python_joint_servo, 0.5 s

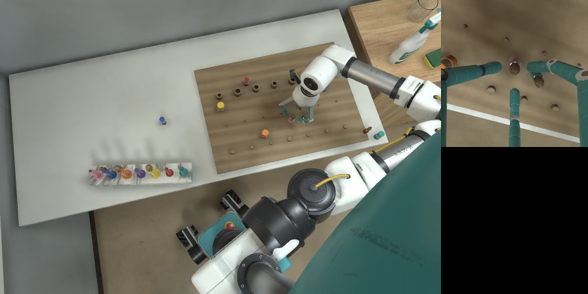R joints 77 108 -95 119 -95 71 -42, 261 -481 85, 0 1 -100, -60 -80 0, 40, tips 0 -27 199, 23 13 200, -23 14 199. Torso joints 385. Base. Camera 91 1 1212, 20 -16 -97, -62 -79 0
arm.servo_j([1.338, 1.892, -1.654, 2.082, -1.663, 1.248, -0.727])
arm.gripper.move(0.040)
arm.move_thumb(0.000, -0.027, 0.199)
arm.move_index(0.023, 0.013, 0.200)
arm.move_middle(-0.023, 0.014, 0.199)
torso.move(0.385)
base.move(0.000, 0.000, 0.000)

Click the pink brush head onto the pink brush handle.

arm.servo_j([1.322, 1.880, -1.676, 2.075, -1.684, 1.214, -0.717])
